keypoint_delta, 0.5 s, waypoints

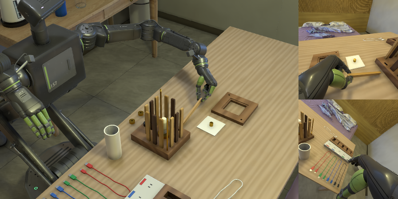R -377 821 880, 0 100 0, 80 0 -60, 96, tips 15 -12 123, 21 106 124, 4 106 125, -13 107 122, -28 104 102. L 196 1064 1283, -36 80 -48, -80 0 59, 0, tips 15 -38 123, 16 -56 124, 6 -45 63, -10 -42 56, -22 -42 51. Base. Camera 1128, -2 64 77, 100 3 0

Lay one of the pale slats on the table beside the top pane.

R500500500 L506543510500500500500499500t502487495i502513495m500500500r501501501l501501500 B500500500
